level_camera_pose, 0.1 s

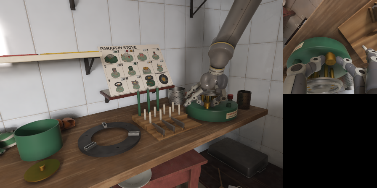R 315 260 740, 0 92 38, -96 -10 25, 25, tips 0 -23 175, 30 105 172, 0 25 177, -30 103 172. Base. Camera 355, -2 25 97, 100 6 0
R579565435500592538404490525025t500500500i500500500m500500500r500500500 B500500500

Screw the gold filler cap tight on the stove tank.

R579565435506592538408490538010t500512496i500496502m500479492r500492503
